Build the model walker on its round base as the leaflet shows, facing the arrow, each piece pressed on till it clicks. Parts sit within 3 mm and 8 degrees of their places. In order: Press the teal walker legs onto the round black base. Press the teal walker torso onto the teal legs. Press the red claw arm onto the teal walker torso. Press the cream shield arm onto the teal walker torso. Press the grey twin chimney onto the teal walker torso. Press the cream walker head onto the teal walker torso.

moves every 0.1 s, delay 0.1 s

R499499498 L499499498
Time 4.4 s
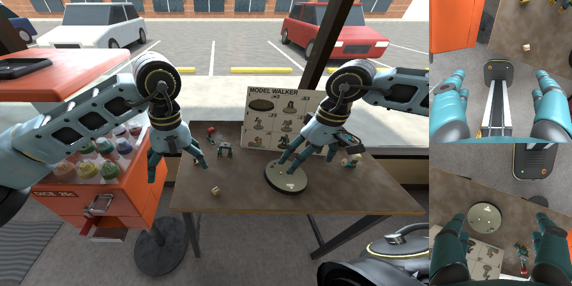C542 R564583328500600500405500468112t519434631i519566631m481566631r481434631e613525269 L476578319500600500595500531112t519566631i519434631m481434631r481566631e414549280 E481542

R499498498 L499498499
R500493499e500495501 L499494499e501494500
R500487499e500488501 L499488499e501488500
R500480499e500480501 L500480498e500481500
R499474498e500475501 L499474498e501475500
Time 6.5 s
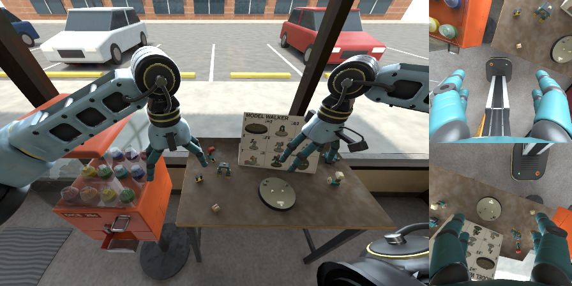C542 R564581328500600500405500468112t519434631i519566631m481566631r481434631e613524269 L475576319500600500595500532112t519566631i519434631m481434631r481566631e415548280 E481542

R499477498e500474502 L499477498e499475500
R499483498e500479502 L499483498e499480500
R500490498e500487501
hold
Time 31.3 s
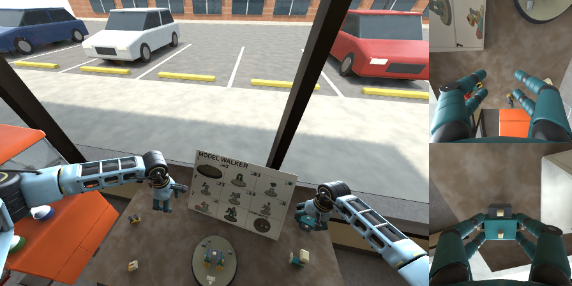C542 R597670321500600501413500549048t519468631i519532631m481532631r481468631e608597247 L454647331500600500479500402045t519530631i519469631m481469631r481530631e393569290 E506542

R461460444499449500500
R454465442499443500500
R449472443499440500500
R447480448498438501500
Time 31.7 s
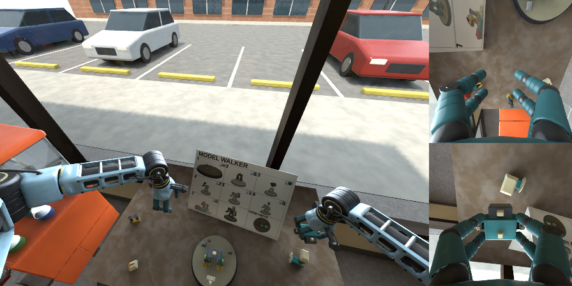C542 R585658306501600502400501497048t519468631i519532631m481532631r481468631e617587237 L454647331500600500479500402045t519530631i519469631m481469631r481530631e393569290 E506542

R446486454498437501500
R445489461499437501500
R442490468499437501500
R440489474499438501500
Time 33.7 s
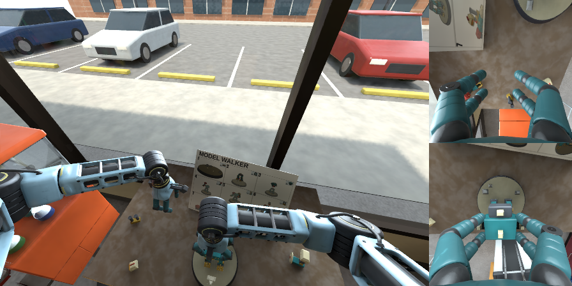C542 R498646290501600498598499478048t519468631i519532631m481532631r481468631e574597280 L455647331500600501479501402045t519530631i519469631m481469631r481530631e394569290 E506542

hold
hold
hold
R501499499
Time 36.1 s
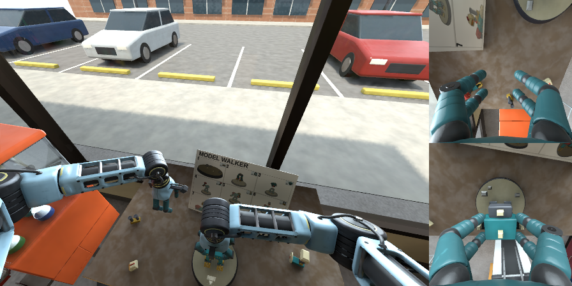C542 R499649291500600498598500479048t519468631i519532631m481532631r481468631e575597280 L454647331500600500479501402045t519530631i519469631m481469631r481530631e393569290 E506542

R501505498
R501505498
R501506498
R501506499
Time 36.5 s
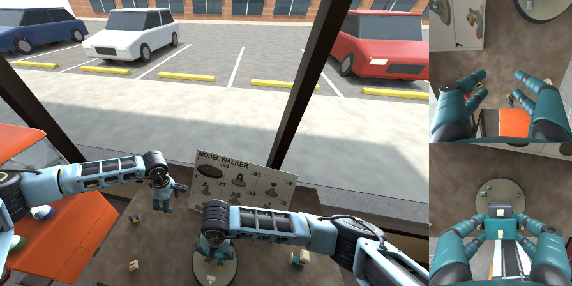C542 R499651291500600498598500479048t519468631i519532631m481532631r481468631e575597279 L454647331500600500479501402045t519530631i519469631m481469631r481530631e394569290 E506542

R501506499
R501506499
R501499499
hold
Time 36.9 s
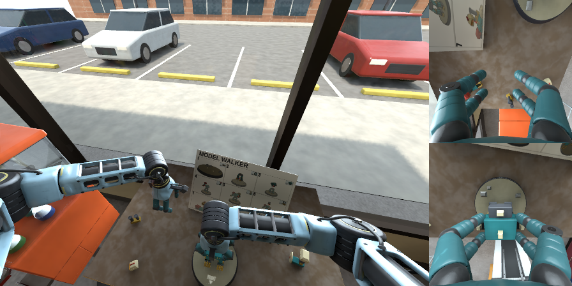C542 R499652292500600499598500479048t519468630i519532631m481532631r481468631e575598280 L454647331500600501479501402045t519530631i519469631m481469631r481530631e394569291 E506542

hold
Rt500513498i500477494
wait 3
R502498500
hold
hold
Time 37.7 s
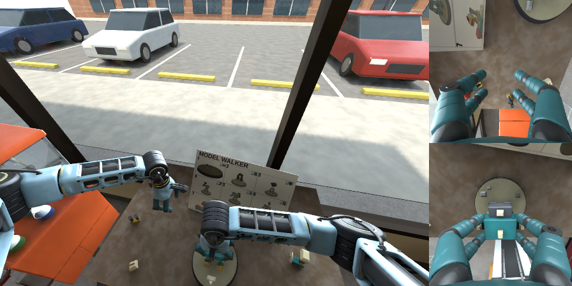C542 R499651291500600498598500479048t519468631i519532631m481532631r481468631e575598279 L454647331500600500479501402045t519530631i519469631m481469631r481530631e394569290 E506542

R501500499t500510498i500483496m500483496r500518496
R501500499500500500500t500503500i500494499m500494499r500506499
Rt500499500i500501500m500501500r500499500
R501497499t500497500i500503500m500503500r500497500
R503486498t500495500i500505500m500505500r500495500
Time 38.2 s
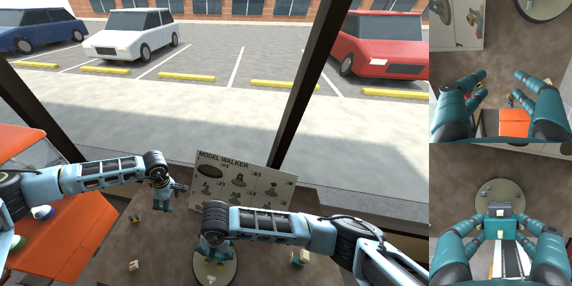C542 R499651291500600498598500479051t519467631i519533631m481533631r481466631e575598279 L454647331500600501479501402045t519530631i519469631m481469631r481530631e394569290 E506542

R506473496t500490500i500511500m500511500r500490500
R517463490t500492500i500509500m500509500r500492500
R527461484501500500500t500496500i500505500m500505500r500495500e525484502
R532467482e530480502
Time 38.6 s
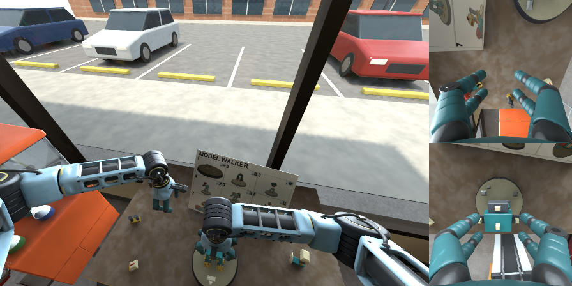C542 R501644290500600499598500479068t519458631i519541631m481541631r481458631e577596280 L454647331500600500479500402045t519530631i519469631m481469631r481530631e394569290 E506542

R530476485e527481501
R520486490
hold
hold
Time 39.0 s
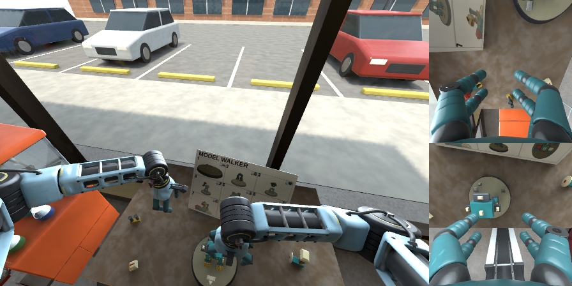C542 R510635286499600500598501479070t519457631i519543631m481543631r481457631e586590280 L454647331500600500479501402045t519530631i519469631m481469631r481530631e393569290 E506542

hold
hold
hold
B498500495
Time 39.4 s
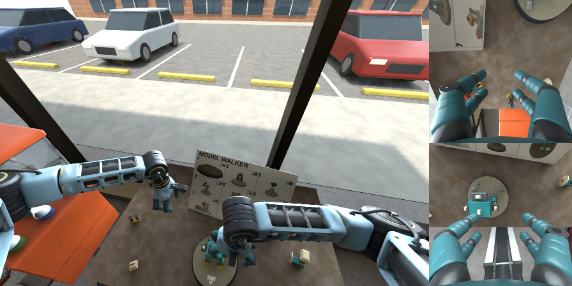C542 R511635285500600499598500479070t519457631i519543631m481543631r481457631e587590280 L454647331500600500479501402045t519530631i519469631m481469631r481530631e394569290 E506542

B494500481
B489500463
B485500449
B483500444
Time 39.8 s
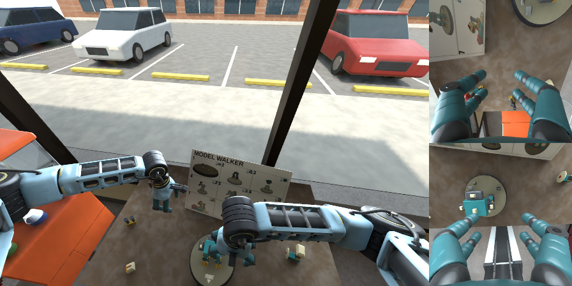C542 R511635285500600499598500479070t519457631i519543631m481543631r481457631e587590279 L455647331500600500479500402045t519530631i519469631m481469631r481530631e394569289 E506542

B484500448
B488500461
B493500479
hold
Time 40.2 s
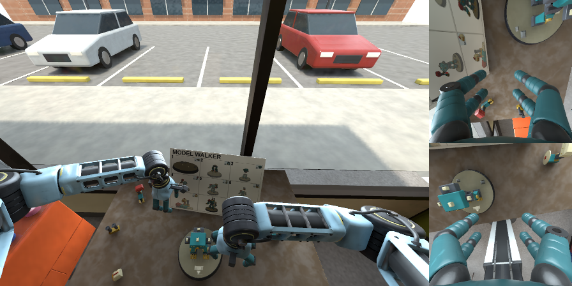C542 R510635286500600499598500479070t519457631i519543631m481543631r481457631e586590281 L454647331500600501479501402045t519530631i519469631m481469631r481530631e393569291 E506542

hold
hold
hold
hold
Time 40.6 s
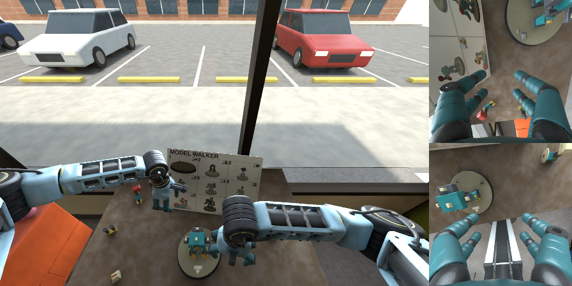C542 R511635285500600499598500479070t519457631i519543631m481543631r481457631e587590280 L455647331500600500479500402045t519530631i519469631m481469631r481530631e394569290 E506542

hold
hold
hold
hold
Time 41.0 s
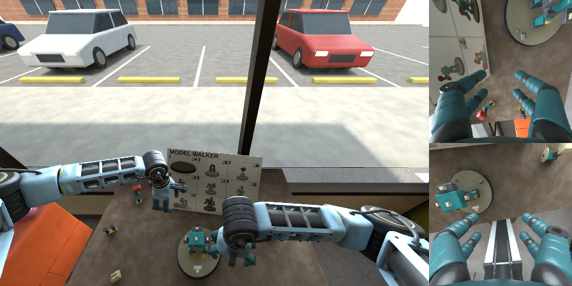C542 R511635285500600499598500479070t519457631i519543631m481543631r481457631e586590281 L454647331500600501479501402045t519530631i519469631m481469631r481530631e393569290 E506542

E507500
E517500
E523500
hold
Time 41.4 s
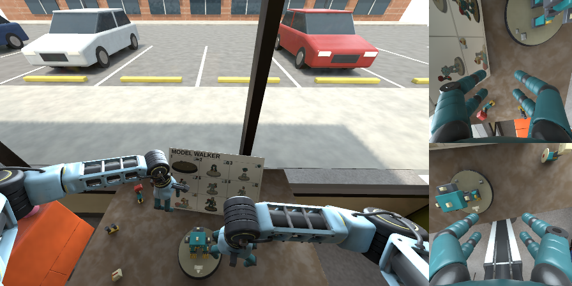C542 R512635285500600499597500477070t519457631i519543631m481543631r481457631e588590278 L457647332500600500476501403045t519530631i519469631m481469631r481530631e395569292 E507542

hold
hold
hold
hold
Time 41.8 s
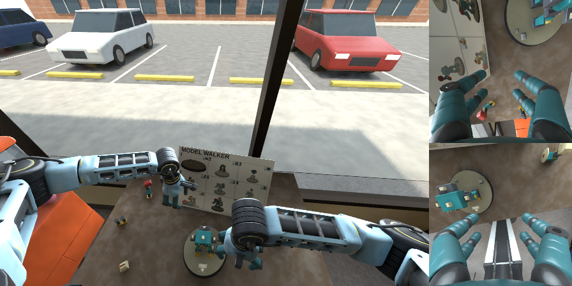C542 R515635284500600499596500471070t519457631i519543631m481543631r481457631e590590273 L463647334500600500470501404045t519530631i519469631m481469631r481530631e399569299 E511542

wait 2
R511500499 L495491503500498500500t500503500i500498500m500498500r500503500
R522500500 L488485508500495500500
R536499501 L474491517500489500500
R546499502 L463504525500484500500
R554499504 L452516531500480500500m500499500
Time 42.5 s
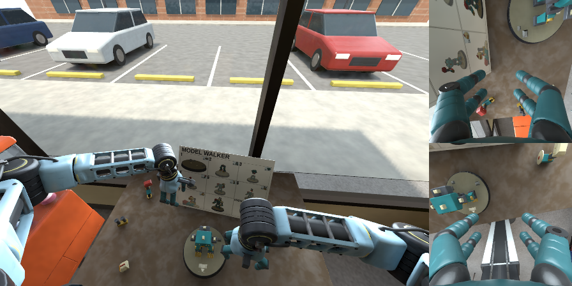C542 R521635284500600499596500471070t519457631i519543631m481543631r481457631e596588270 L460644337501600500475500403049t519533631i519468631m481468631r481532631e397568297 E511542

R558500504 L445522535500478500500
R557500504 L442525536500476501500
R553500502 L441526537501476501500
R544499502 L440526536501476501500
